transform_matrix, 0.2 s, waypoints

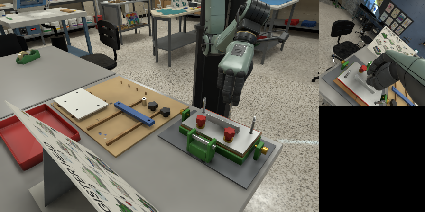R 515 242 1063, 7 0 -100, 99 -8 7, 6, tips 20 43 148, 31 68 150, 8 69 149, -13 52 67. Base. Camera 1106 341 1399, -72 -45 -54, -51 86 -3
matrix: 0.078 0.994 0.074 0.515 0.997 -0.078 -0.002 0.242 0.003 0.074 -0.997 1.063; gripper: 0.006; thumb: 0.020 0.043 0.148; index: 0.031 0.068 0.150; middle: 0.008 0.069 0.149; ring: -0.013 0.052 0.067
base: 0.000 0.000 0.000

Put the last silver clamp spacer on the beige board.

matrix: 0.079 0.994 0.073 0.509 0.997 -0.079 -0.006 0.189 0.000 0.073 -0.997 1.056; gripper: 0.000; thumb: 0.021 0.056 0.144; index: 0.030 0.063 0.148; middle: 0.008 0.064 0.147
